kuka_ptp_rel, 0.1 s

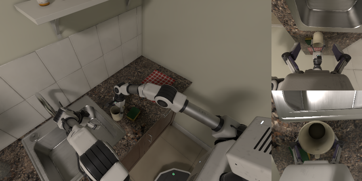R joints 111 -15 46 26 -62 -88, 715 -22 968, 0 31 -95, 100 0 0, 76. L joints 125 1 57 29 -71 -101, 701 154 1094, 0 -47 -88, 100 0 0, 96. Torso joints 674. Camera 232 249 1835, 46 -45 -76, -72 -69 -3

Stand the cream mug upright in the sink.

R: PTP_REL {A1 -0.36, A2 0.03, A3 -0.58, A4 -0.22, A5 -0.39, A6 0.29}
R: GRIP(96.0)
